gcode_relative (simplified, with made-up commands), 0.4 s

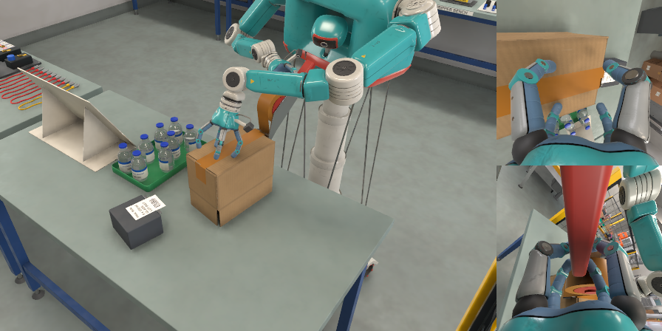R 257 27 311, 18 96 -21, 97 -14 20, 27, tips 0 -20 122, 21 0 122, 0 20 122, -21 0 122. L 589 68 230, 40 5 -91, 54 79 28, 89, tips 0 52 123, 51 0 123, 0 -51 123, -51 0 123. Base. Camera 1155 938 969, -49 -62 -61, -79 61 1

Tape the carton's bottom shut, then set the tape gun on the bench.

T1 G91 G1 X5.7 Y1.4 Z-9.3 A-0.1 B2.3 C0.0 S11.8
T2 G91 G1 X0.0 Y0.0 Z0.0 A0.0 B0.0 C0.0 S94.3
T2 M100 (index) 1.0 0.0 0.0
